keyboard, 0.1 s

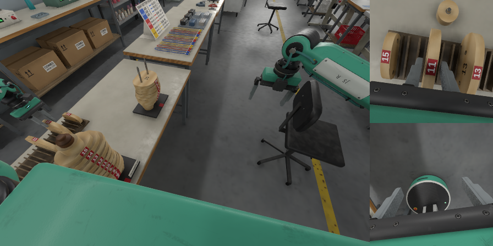R 327 400 422, 0 100 0, 95 0 -30, 110. L -700 587 448, 37 92 -12, -29 -1 -96, 33. Base. Camera 1454, 0 80 60, 100 0 0

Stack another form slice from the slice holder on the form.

L> d1 f3
